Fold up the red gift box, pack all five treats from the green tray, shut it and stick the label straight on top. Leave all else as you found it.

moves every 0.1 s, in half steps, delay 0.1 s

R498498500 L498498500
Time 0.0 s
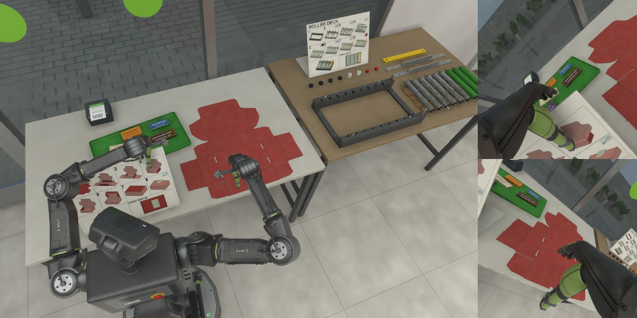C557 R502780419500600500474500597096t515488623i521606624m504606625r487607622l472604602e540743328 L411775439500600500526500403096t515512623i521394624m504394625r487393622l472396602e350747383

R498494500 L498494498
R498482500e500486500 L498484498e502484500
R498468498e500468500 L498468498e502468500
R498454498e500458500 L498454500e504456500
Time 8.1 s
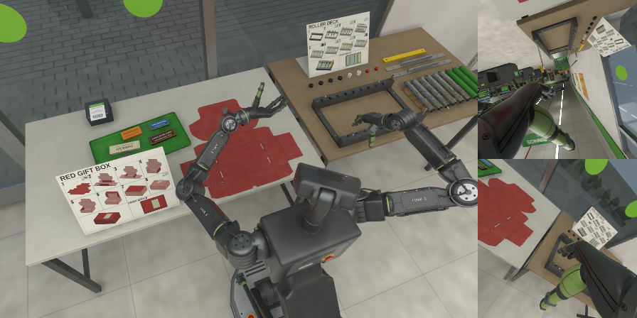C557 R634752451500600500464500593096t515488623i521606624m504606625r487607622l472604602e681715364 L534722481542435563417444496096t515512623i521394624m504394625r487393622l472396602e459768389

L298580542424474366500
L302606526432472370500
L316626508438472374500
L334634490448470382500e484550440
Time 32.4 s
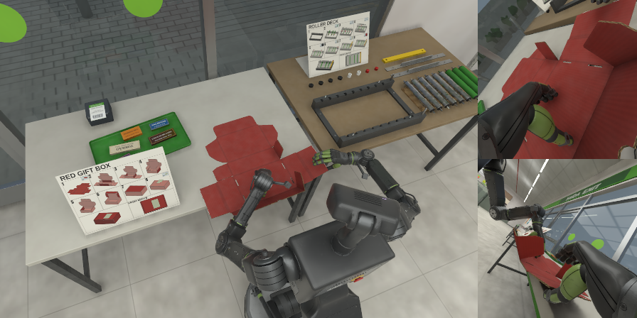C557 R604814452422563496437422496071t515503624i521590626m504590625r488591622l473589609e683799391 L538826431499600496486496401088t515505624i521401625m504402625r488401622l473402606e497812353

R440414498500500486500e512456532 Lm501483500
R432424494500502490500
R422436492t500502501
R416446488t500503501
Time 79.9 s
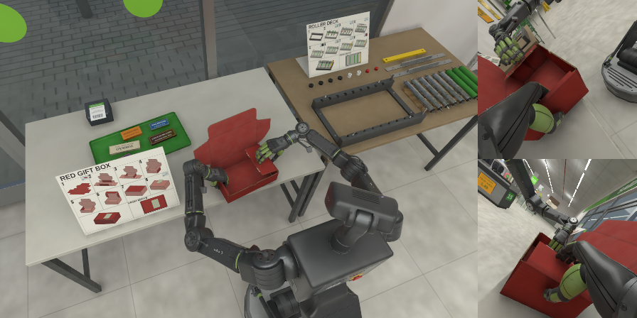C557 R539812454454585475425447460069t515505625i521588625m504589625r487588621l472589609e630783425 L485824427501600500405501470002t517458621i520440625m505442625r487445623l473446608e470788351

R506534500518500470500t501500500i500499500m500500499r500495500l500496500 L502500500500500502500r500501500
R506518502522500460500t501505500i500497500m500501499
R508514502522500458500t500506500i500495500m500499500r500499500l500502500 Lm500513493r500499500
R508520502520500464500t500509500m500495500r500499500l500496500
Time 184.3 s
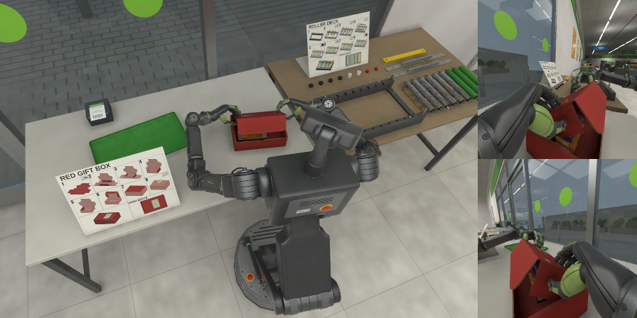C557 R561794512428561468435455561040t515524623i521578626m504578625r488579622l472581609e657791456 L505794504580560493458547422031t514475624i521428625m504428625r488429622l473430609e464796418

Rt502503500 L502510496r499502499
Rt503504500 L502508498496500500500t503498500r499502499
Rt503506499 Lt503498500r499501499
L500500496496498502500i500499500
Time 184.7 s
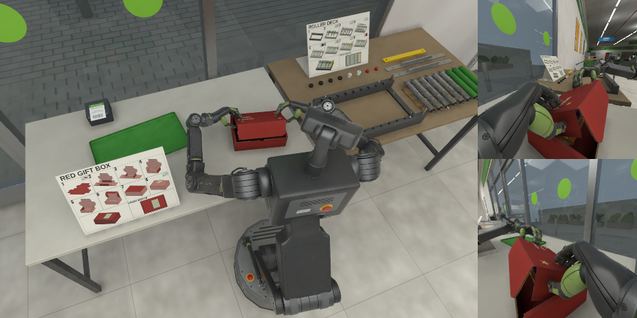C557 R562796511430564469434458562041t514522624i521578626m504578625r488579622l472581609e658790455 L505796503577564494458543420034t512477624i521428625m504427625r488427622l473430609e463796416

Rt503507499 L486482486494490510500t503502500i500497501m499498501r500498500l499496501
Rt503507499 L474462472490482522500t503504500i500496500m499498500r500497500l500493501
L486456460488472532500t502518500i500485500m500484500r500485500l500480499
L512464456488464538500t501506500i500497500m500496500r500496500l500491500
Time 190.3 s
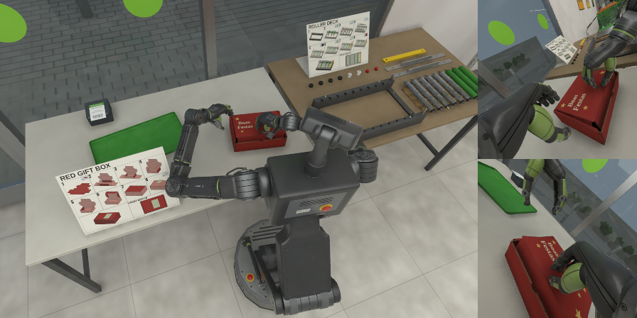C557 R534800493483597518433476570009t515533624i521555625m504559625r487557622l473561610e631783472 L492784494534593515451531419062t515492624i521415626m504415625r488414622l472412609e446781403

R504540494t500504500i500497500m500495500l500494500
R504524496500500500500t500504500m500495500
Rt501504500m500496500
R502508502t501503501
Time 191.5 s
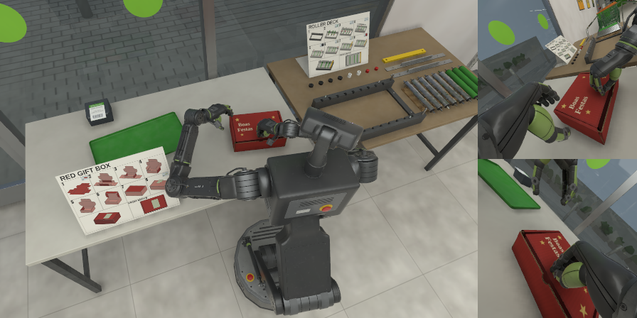C557 R534807491483597518433475570000t513548622i521550625m504550624r487551622l473554610e633787469 L492784494534593515451531419062t515492624i521415626m504415625r488414622l472412609e446781403

R502494496
R502490498m501490495
R502482498
R502476498
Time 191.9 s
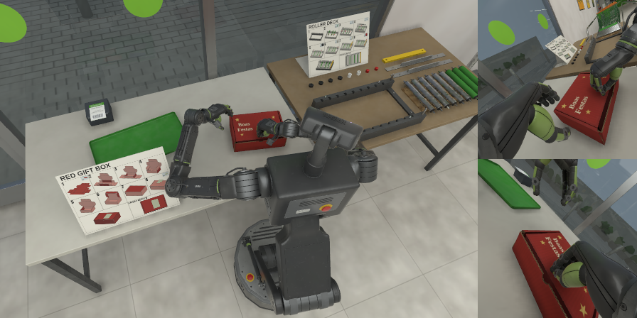C557 R534807491483597518433476570000t513548622i521551626m505550625r487551622l473554610e633787469 L492784494534593515451531419062t515492624i521415626m504415625r488414622l472412609e446781403

R502472498
R504476500
R504486500
Rt506529482
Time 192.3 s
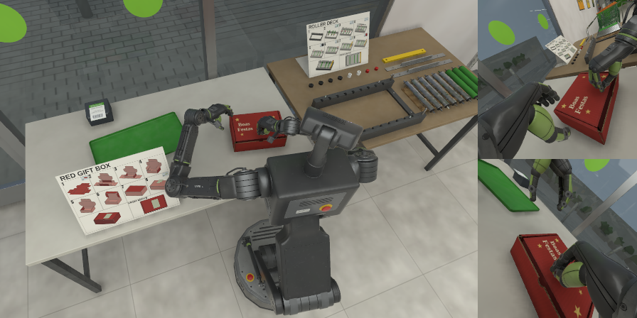C557 R534802491483597518433476570000t514548622i521551626m506551625r487551622l473554610e632785470 L492784494534593515451531419062t515492624i521415626m504415625r488414622l472412609e446781403

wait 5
R502498500
hold
hold
R508492500t506529483 L504496494502502500500t500499500i500501500m500501500r500501500l500501500
R540472504t505524486i498482491m499491495r500501500 L506482478506512498500t500496500r500502500l500502500
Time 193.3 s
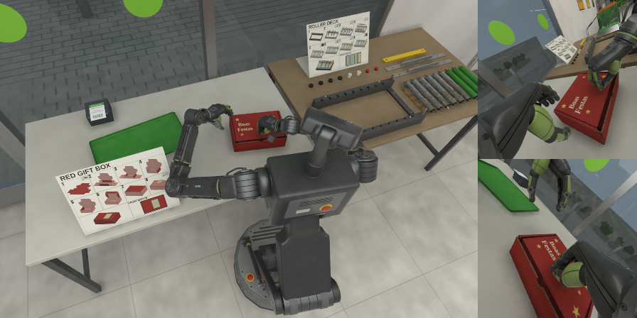C557 R534802491483597517433476570000t514548622i522551626m506551625r487551622l473554610e633784471 L492784493534593515451531419062t515492624i521415626m504415625r488414622l472412609e446781403

R574448510502500500500t503510495i499492496m499497498r500503500l500503500e566466506 L508468462512522494500t500490500i500505500m500503500
R592440520506502504500t501487502i500509500m500511500r500511500l501508500e588462496 L510458452516526492500t500497500i500502500m500501500r500501500
R596444532512506510500t501488503i500506500m499507501r500506500l500505499e596470480 L510458450516526492500t500501500i500500499r500502500l500502500
R594458546518510516500t501480503i500513500m499509500r500512500l500512500 L508458450516526494500i500499500m500501500
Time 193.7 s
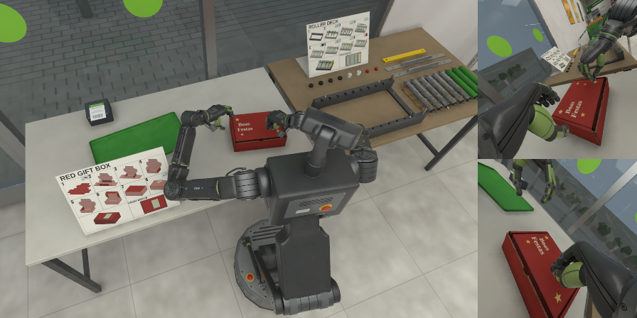C557 R547793494482596520434473570000t514547622i522553625m505553625r487555622l473557610e644779471 L493778487540590517442539428052t515485625i521418626m504417625r488416622l472414609e445781399

R590472556524512518500t500491501i500506500m499505500r500504500l499506500 L508460452516526494500i500501500
R590478560530514522500t500489500i500510500m500510500r500509500l500509500 L506458454516528492500i500501500
R590478560534514524500t500496500i500503500m500506500r500503500l500503500 L508460454516528492500r500502500l500501500
R590478562534516526500t500493500i500506500m500507500r500506500l500507500 L508462454516528494500t500494500i500503500m500502500
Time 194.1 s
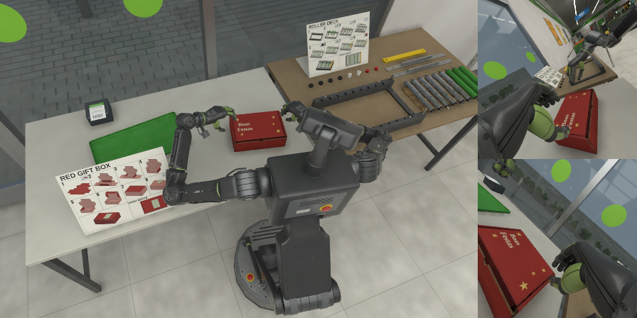C557 R566785506472588538444453569019t515530624i521564625m504563625r487565622l472567609e666777460 L495769477548586520432550447055t515488625i521418625m504417625r488417622l473416609e445782395

R590480564534516526500i500504500m500505500 L508460454516528494500t500499500i500501500m500501500l500501500
R588480562534516526500t500495500i500505500m500505500r500505500l500505500 L508458454514526492500t500492499i500504500m500503499
R580480554532514524500e528520440 L508462458514524492500t500501500i500500501m500501500
R550488532520508514500 L506476474508516496500t500502500i500499500
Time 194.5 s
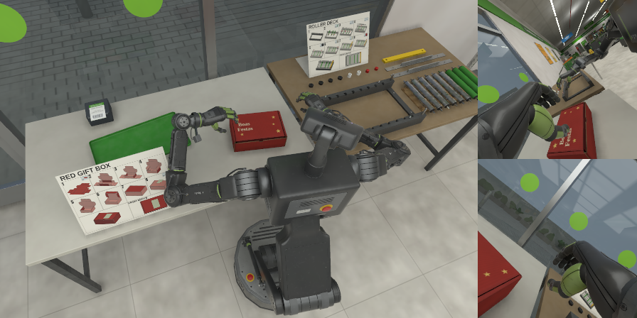C557 R585780520463570561463428559033t515523624i521571625m504571625r487571622l473573609e680779443 L496761467556580520426559467050t515485624i521420625m504419625r488419622l473417609e446783395

L502490490
L500498498500502500500
hold
hold
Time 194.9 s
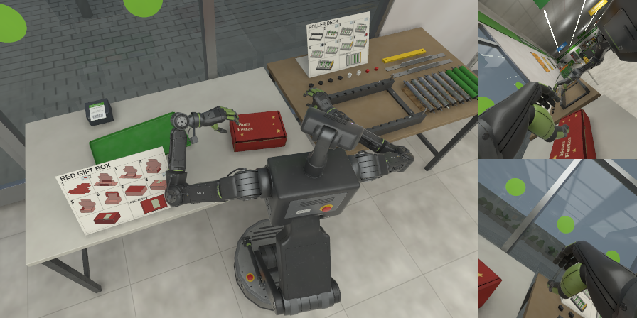C557 R591779525461562568469421553036t515522624i521572625m504572625r487573622l473575609e682780439 L497758464559579519425562475052t515486624i521419625m504419625r488419622l473417609e446784396

hold
R502498498
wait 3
B501503503
B503511513
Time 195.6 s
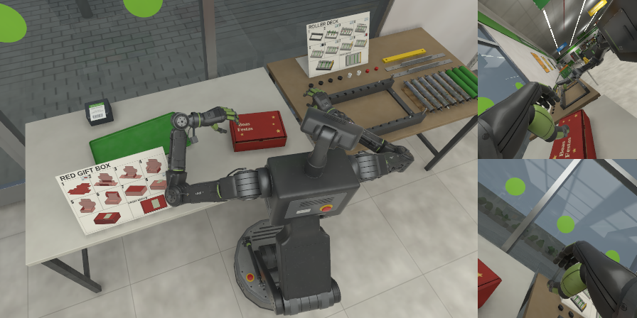C557 R591779525461562568469421554036t515522624i521572625m504572625r487573622l473575609e681780439 L497758464559579519425562475052t515486624i521419625m504419625r488419622l473417609e446784396

B505524528
B507536542
B509547553
L492502498 B511554561
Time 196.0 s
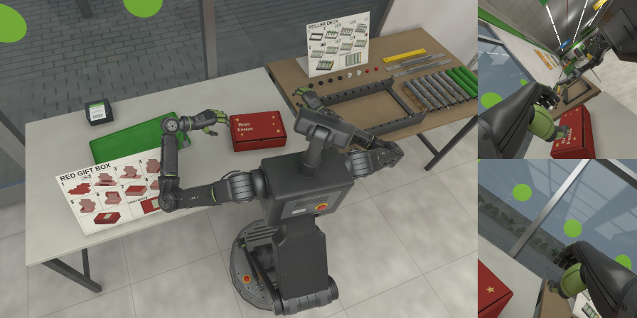C557 R573779526456562565466421551036t515521624i521572625m504572625r487573622l473575609e668780448 L483758459557579523427561470052t515486624i521419625m504419625r488419622l473417609e436784387

B511559567
B511561570
B511560569
B510555564
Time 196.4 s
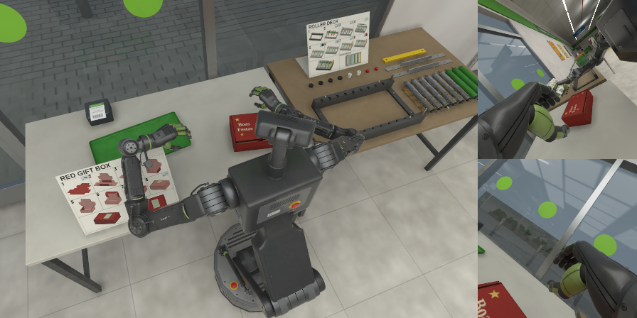C557 R519779524444562556456421544036t515521624i521572625m504572625r487573622l473575609e629780465 L444758440552579534435562456052t515486624i521419625m504419625r488419622l473417609e413784361

B509549556
B508540545
B506528533
B503516519
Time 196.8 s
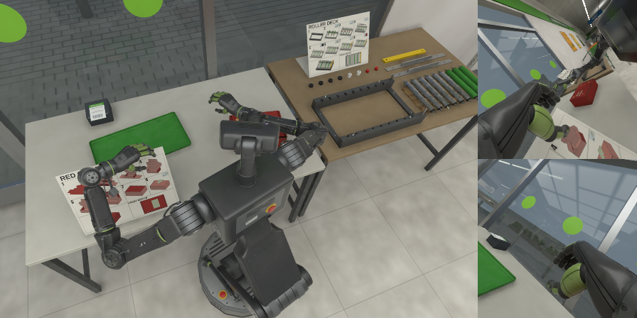C557 R474778512436562546449421535036t515521624i521572625m504572625r487573622l473575609e593780473 L414758417546578542443562446052t515486624i521419625m504419625r488419622l473417609e398784334

B503507509
B507508512
B515518526
B523530542
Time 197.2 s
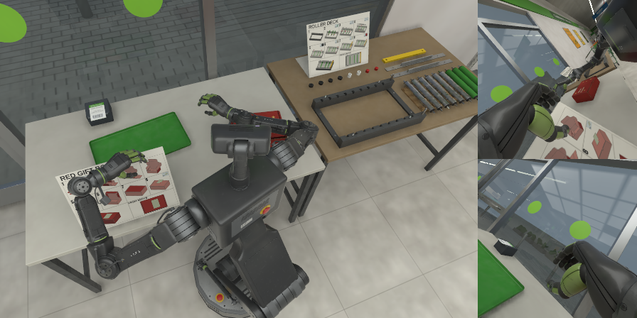C557 R464778509434561543448421533036t515521624i521572625m504572625r487573622l473575609e583780475 L409757411543579544445561443052t515486624i521419625m504419625r488419622l473417609e394784328

B530540554
B535546563
B537550568
B537551569
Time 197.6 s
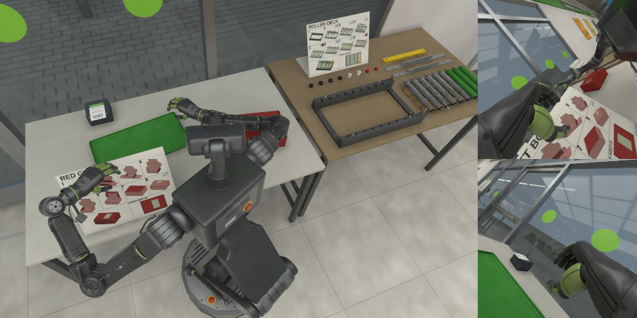C557 R423779499428562532443421525036t515521624i521572625m504572625r487573622l473575609e546780484 L383758395536579550455562436052t515486624i521419625m504419625r488419622l473417609e383784310

B535549566
B532544560
B527537551
B521528539
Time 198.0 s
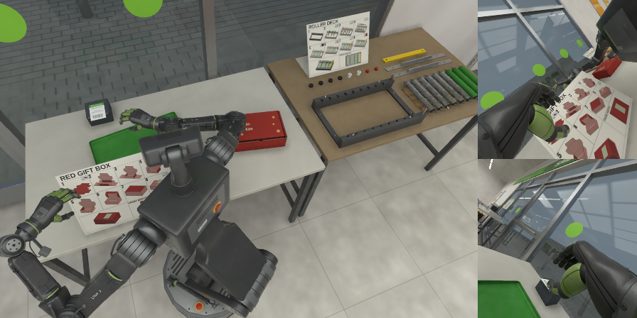C557 R374779478423562517439421513036t515521624i521572625m504572625r487573622l473575609e499780488 L356758368526579556468562428052t515486624i521419625m504419625r488419622l473417609e372784285

B513517525
hold
hold
hold
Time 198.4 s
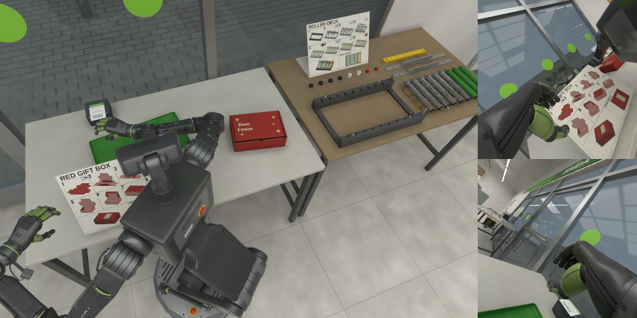C557 R355779466422562511439422508036t515521624i521572625m504572625r487573622l473575609e480780487 L347758355521578558475562426052t515486624i521419625m504419625r488419622l473417609e370784274

R500500500
hold
hold
hold
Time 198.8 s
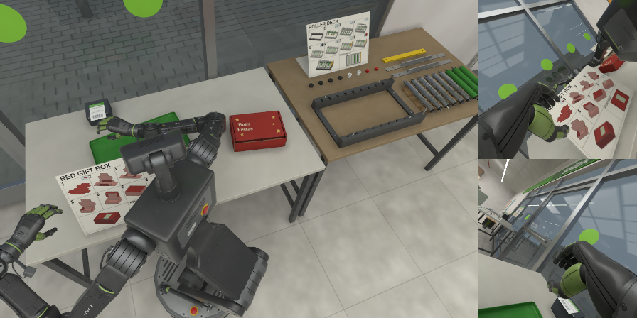C557 R357779467422562511439421508036t515521624i521572625m504572625r487573622l473575609e480780487 L348758356521579558474562426052t515486624i521419625m504419625r488419622l473417609e370784274

hold
R500500508500502500500
R484516542498518498500
R466534578496534494500
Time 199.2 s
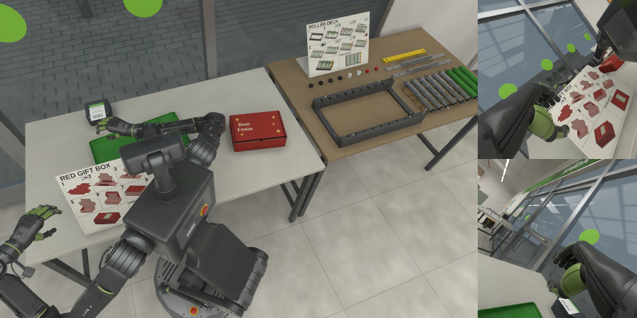C557 R356779468422562511439421509036t515521624i521572625m504572625r487573622l473575609e480780487 L348758356521579558474562426052t515486624i521419625m504419625r488419622l473417609e370784274

R456544596496542492500
R456544598498544492500
R456544598498546494500e434536472
R456548596498544494500
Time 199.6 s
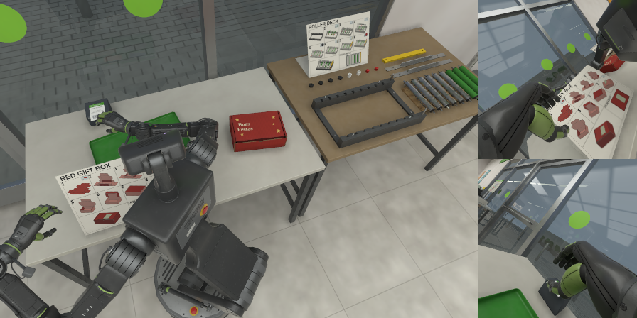C557 R348788487431566530440425528036t515521624i521572625m504572625r487573622l473575609e470788482 L347758356521579558474562426052t515486624i521419625m504419625r488419622l473417609e370784274

R454548596498544494500
R458546588498540494500
R476528554498526496500
R494508520
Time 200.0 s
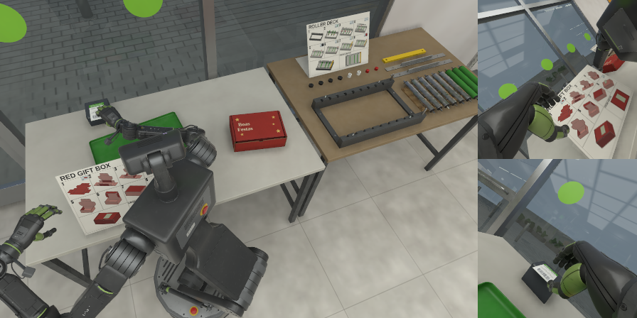C557 R339799508447570548448429547036t515521624i521572625m504572625r487573622l473575609e454794475 L347758356521579558474562426052t515486624i521419625m504419625r488419622l473417609e370784274

hold
hold
R500528504512502512500t500501500i500499500r500498500l500498500
R494558508524502524500t501506499i499497499m500499500r500496500l500497500e502540462
